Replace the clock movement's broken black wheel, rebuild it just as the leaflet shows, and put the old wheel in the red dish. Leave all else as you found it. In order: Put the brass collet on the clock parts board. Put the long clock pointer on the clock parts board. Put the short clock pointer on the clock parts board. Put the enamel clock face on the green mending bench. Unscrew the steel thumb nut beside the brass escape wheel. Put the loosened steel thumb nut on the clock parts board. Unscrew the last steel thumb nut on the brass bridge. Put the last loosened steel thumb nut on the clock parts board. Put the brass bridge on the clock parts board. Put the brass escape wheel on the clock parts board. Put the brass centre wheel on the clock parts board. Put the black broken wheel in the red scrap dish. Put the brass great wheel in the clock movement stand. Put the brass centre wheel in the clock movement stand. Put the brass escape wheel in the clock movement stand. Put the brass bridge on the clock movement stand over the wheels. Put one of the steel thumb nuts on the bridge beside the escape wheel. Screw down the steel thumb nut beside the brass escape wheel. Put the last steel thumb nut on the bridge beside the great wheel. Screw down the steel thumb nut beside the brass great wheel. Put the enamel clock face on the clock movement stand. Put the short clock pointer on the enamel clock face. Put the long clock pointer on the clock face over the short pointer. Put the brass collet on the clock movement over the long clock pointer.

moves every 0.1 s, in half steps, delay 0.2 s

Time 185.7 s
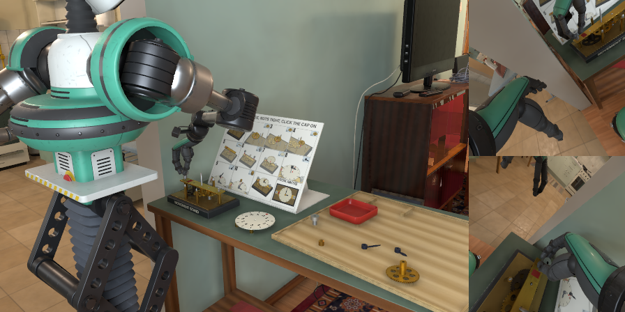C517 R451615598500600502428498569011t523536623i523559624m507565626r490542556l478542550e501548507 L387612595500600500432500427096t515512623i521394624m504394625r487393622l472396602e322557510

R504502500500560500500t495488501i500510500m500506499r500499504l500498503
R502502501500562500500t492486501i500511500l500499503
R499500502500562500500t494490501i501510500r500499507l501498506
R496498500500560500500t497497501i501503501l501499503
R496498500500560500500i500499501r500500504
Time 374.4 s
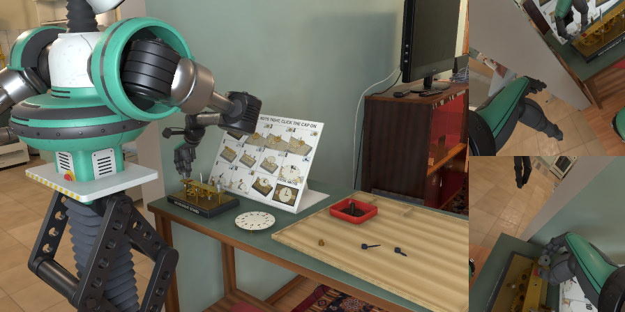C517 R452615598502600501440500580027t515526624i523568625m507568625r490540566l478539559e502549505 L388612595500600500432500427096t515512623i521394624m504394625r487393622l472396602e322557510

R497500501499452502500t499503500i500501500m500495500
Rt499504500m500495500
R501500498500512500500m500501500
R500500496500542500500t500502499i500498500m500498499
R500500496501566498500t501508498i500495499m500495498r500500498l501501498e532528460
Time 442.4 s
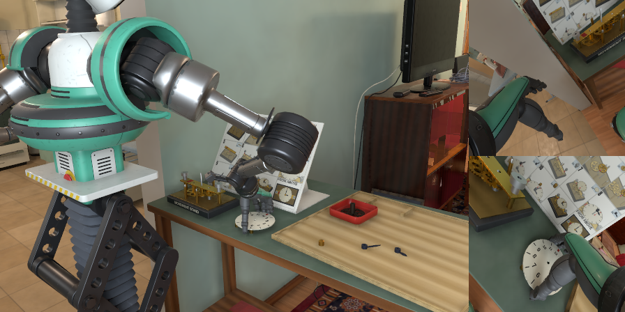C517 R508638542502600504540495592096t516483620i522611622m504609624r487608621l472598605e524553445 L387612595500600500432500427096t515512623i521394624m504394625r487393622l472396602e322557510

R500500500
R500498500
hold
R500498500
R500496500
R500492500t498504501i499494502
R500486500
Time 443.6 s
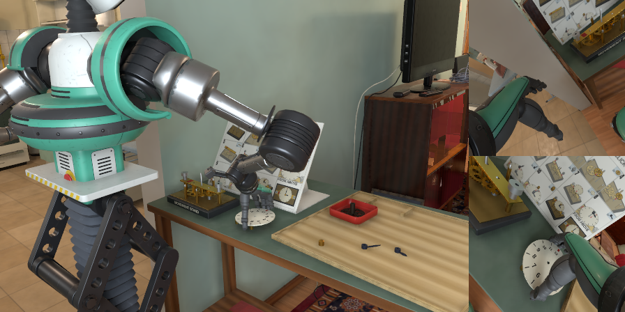C517 R508635542502600504540495592096t515483620i522610622m504609625r487608621l472599605e524552444 L388612595500600500432500427096t515512623i521394624m504394625r487393622l472396602e322557510

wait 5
R498500499
hold
hold
hold
R495478504
R490456510e510482506
R487438515
R482430520
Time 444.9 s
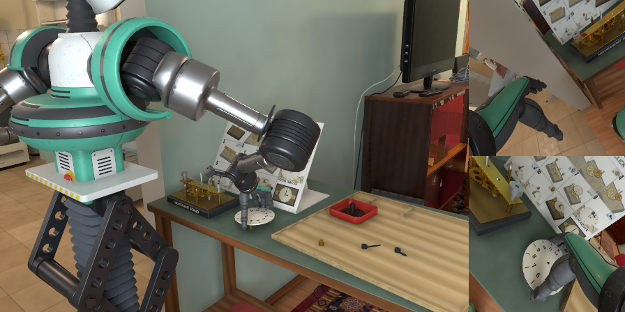C517 R507633542502600504540495592096t515483620i522610622m504609625r487608621l472599605e525551444 L388612595500600500432500427096t515512623i521394624m504394625r487393622l472396602e322557510

R477430524
R473434528t498504501i499494502m502496500r501498501
R468444532
R463452537501500503500e503496543
R457464543e500502553
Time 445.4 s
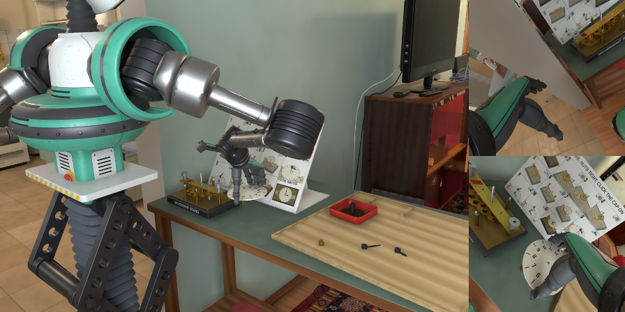C517 R502615548503600505540495592096t515483620i521610622m504609624r488608621l472599605e527547448 L388612595500600500432500427096t515512623i521394624m504394625r487393622l472396602e322557510

R453474547e493512561
R448482551500498500500e486518566
R447488553e480516567
R444490554502500501500e477516570
R444492554e473516568
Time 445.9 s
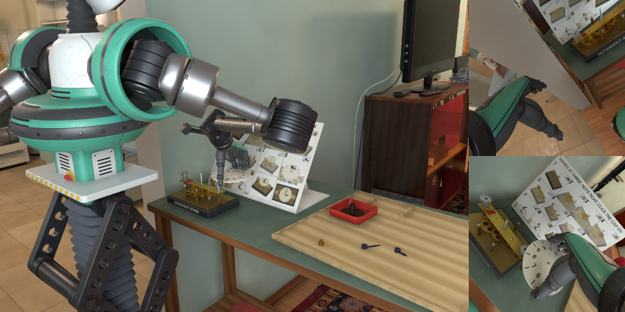C517 R490606560501600505540495592096t515482620i522610622m505609624r488608621l472600605e526549462 L388612595500600500432500427096t515512623i521394624m504394625r487393622l472396602e322557510

R444496554e469516567
R446494555t500504501m500497501r500497501e465512565
R446498555502498501500e463510562
R448500551e462508554
R460510537
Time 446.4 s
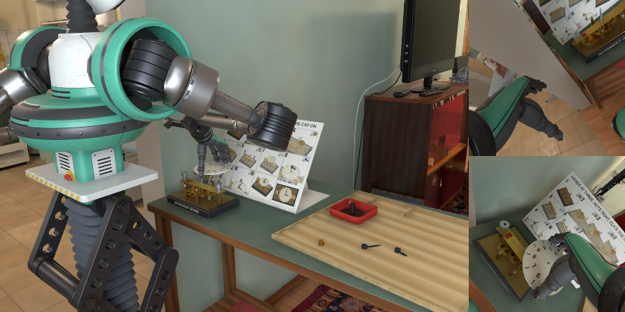C517 R475605574501600505540495592096t515482620i521610622m505609624r488608621l472600605e518553481 L388611595500600500432500427096t515512623i521394624m504394625r487393622l472396602e322557510

R476520523
R490520510
R496512502
R500506500
hold
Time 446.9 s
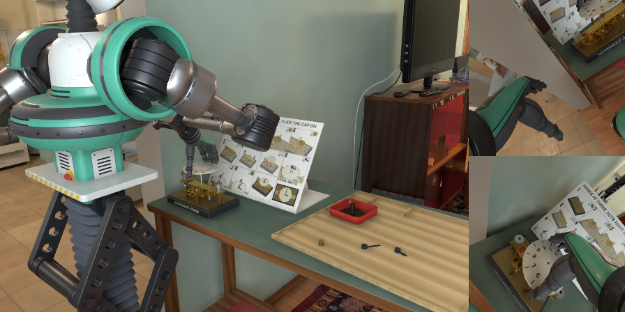C517 R466608583500600505539495592096t516482620i521610622m504609624r488607621l472600605e510555491 L387612595500600500432500427096t515512623i521394624m504394625r487393622l472396602e322557510

hold
hold
hold
R498506499501500498500
R498512499501498498500
R500514500
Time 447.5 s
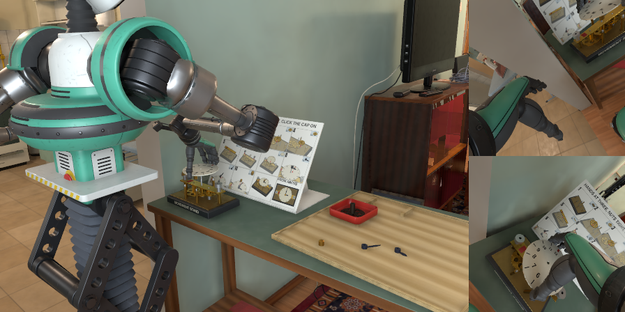C517 R466609584500600506539495592096t516482620i521610622m504609624r488607621l472600604e510556491 L388612595500600500432500427096t515512623i521394624m504394625r487393622l472396602e322557510

R502512501
R500508500t498505501
R498504499
R501502498
R501502498
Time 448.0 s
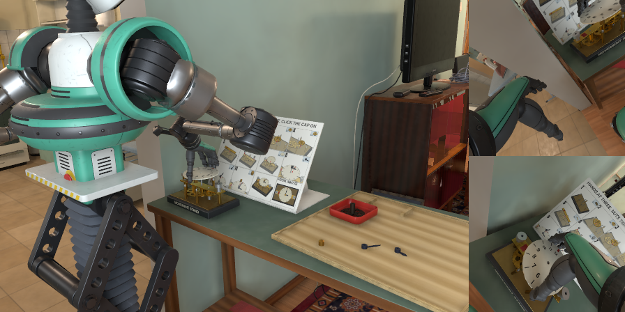C517 R465612584501600506538494592096t516482620i521610622m504609624r488607621l472601604e509557490 L388612595500600500432500427096t515512623i521394624m504394625r487393622l472396602e322557510

hold
hold
hold
R500506500
R500514500
R498518499
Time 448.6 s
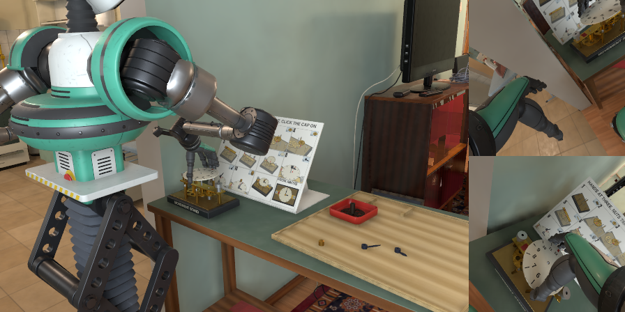C517 R465613583501600506538494592096t515483620i521610622m504609624r488607621l472601604e509557490 L388612595500600500432500427096t515512623i521394624m504394625r487393622l472396602e322557510

R498518499
R500516500501500498500
R500516500
R500512500e502500501
R501508498e502498501
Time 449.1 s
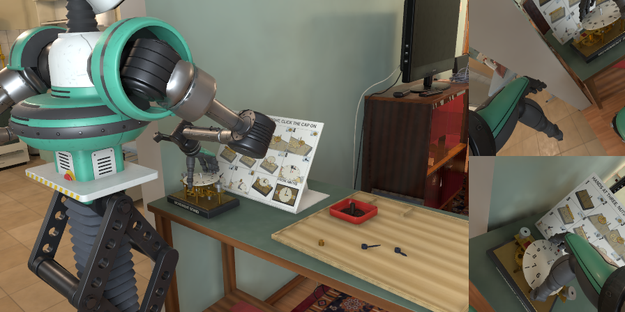C517 R465618583501600506538494592096t515483620i521610622m504609624r488607621l472601604e508559490 L388612595500600500432500427096t515512623i521394624m504394625r487393622l472396602e322557510

hold
hold
hold
R500500500
hold
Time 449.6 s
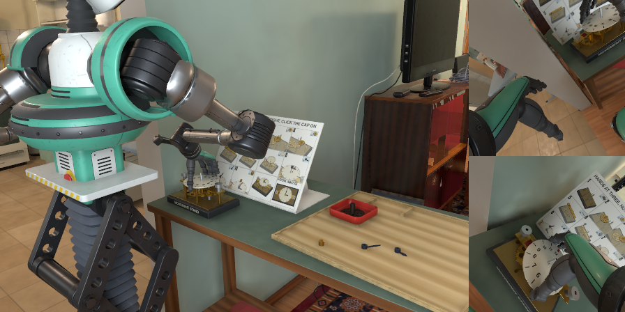C517 R465620583501600506538494592096t515483620i521610622m504609624r488607621l472601604e508559490 L387612595500600500432500427096t515512623i521394624m504394625r487393622l472396602e322557510

hold
Rt499502501i500497501m500498500r500499500l500501500
R500498500t500499500i500499500m500499500r500499500
Rt500499499i500501499m500501499r500501500
Rt500499499i500502499m500502499r500502499l500501499
R500498500t500499499i500503499m500503499r500503498l500502499
R501494498t497498499i500503498m500503498r500503498
R501482498t502492496i500508494m500510493r500512492l500509494
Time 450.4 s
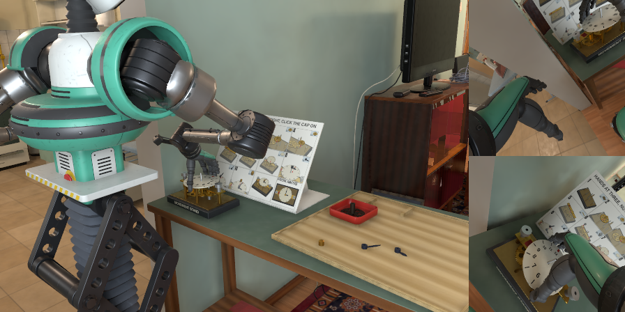C517 R465620584501600506538494592096t516481619i522611621m504611624r488609621l472601604e508559490 L388612595500600500432500427096t515512623i521394624m504394625r487393622l472396602e322557510

R500470500t500492496i500508494m500510493r500510494l501511492
R499456502t499495497r500509494l500514489
R500450500t498499498
R498454499t500500499e511482504
R500466500i499500500e509484505
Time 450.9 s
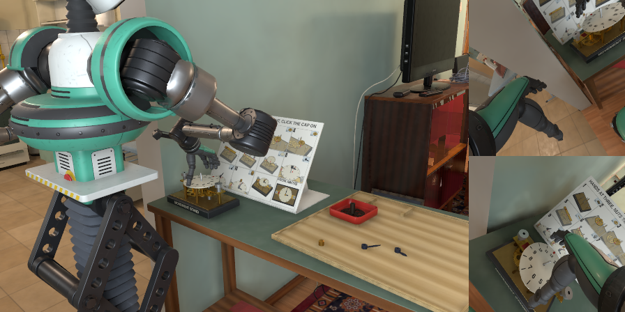C517 R465613583501600507538493592096t515472615i522621615m504622616r487621613l472614595e509558490 L388612595500600500432500427096t515512623i521394624m504394625r487393622l472396602e322557510

R500482500e505492503
R500494500
hold
hold
hold
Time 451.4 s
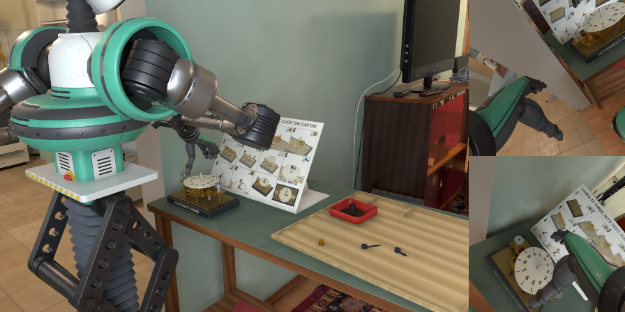C517 R465606583501600507538493592096t515473614i521621614m504622616r487623612l472618592e511555491 L388612595500600500432500427096t515512623i521394624m504394625r487393622l472396602e322557510

Rt500501501i499498502m500492502r500498501
Rt500505504i497493505m500465502r500476506l500493506
Rt501510507i496488508m501434482r500437495l502464515
Rt502513507i496487507m502436462r502426468l506431498
Rt500510505m502462460r503449451l507432465
Rm501487476r502481466l504462456
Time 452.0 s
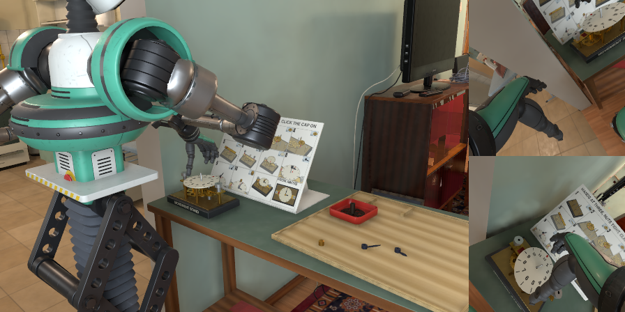C517 R465606583501600507538493592095t516479619i517613621m505567608r487574613l473592606e511555491 L388612595500600500432500427096t515512623i521394624m504394625r487393622l472396602e322557510

Rr501497483l501492471
Rm500499497l501501490
Rr500501497l500501497
R506500494t500505502i499489502r500500498l501500498
R523502483500502500500t500510501i499484501r500500499
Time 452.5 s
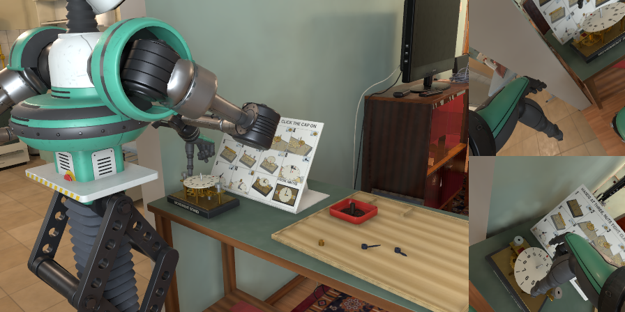C517 R465606583501600507538493592072t515487623i516606623m506543575r490540567l479539561e511555491 L388612595500600500432500427096t515512623i521394624m504394625r487393622l472396602e322557510

R546506468t500511501i500484496
R569508452499504502500t500511500i500488489
R583510439499506502500t500510496i501488484e548484424
R588512435t500512489i501489488e546478418
R588512437497504501500t500512484i501490494e538478416
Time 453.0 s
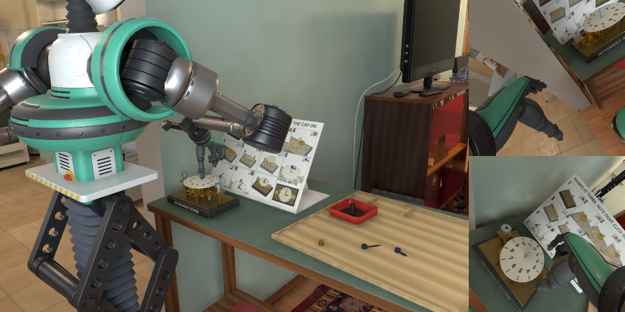C517 R477607575501600506540494591047t515501624i515583617m506543574r490540566l479539560e517554482 L387612595500600500432500427096t515512623i521394624m504394625r487393622l472396602e322557510

R588512437497506501500t500510486i501491498e531478417
R587510436t501511492i501494499e527474416
R587512436497504501500t501510497i500496500e521472418
R588510437499506502500t500500499i500497500e514470423
R588510437499506502500t500496500i500499500
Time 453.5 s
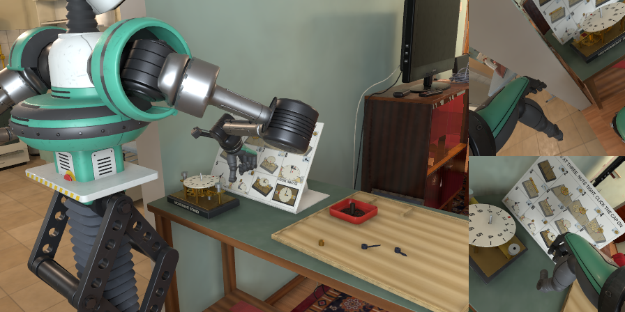C517 R501611558501600505544495590021t516520607i517569607m506543574r490540566l479539560e527548459 L387612595500600500432500427096t515512623i521394624m504394625r487393622l472396602e322557510

R587512436497506501500t500501500
R588510437498504499500t500503500
R588510437500504500500
R588510437500506500500t500501500
R588510437498506499500t500502499i500497499m500500499r500500499l500500499
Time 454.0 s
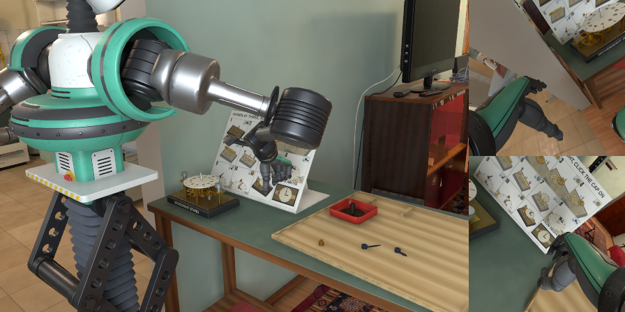C517 R525614541501600504548496588017t516523606i517567608m506543574r490540566l479539560e529540439 L388612595500600500432500427096t515512623i521394624m504394625r487393622l472396602e322557510

R588512437497504501500t501503500i500500501m500501500r500500499e495468460
R587512436499504502500i500498500m500500499e494472467
R587510439500506500500i500501500m500500501r500500501e493476471
R588510437498506499500l500500501
R588510437498504499500
